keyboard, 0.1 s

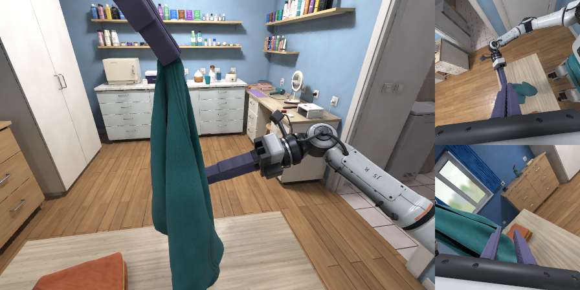R -22 269 373, -95 31 -8, 20 77 61, 33. L -61 8 269, 47 85 25, 4 26 -96, 2. Base. Head -8 27. Camera 1399, 0 45 89, 100 0 0

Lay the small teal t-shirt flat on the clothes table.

R> a2 s1 k4 e1 l1 L> z2
